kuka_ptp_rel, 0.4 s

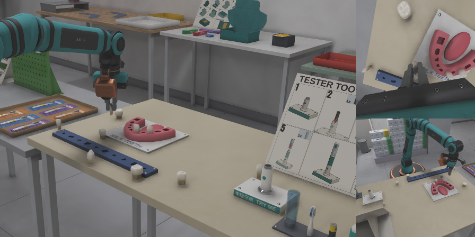R joints -30 17 85 0 77 156, 725 386 892, 0 0 -100, 81 -58 0, 12. Camera 93 -993 1404, 52 78 -34, 84 -54 2

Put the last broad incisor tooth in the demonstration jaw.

PTP_REL {A1 3.24, A2 -0.88, A3 1.20, A4 0.23, A5 -0.36, A6 -19.10}
GRIP(9.1)
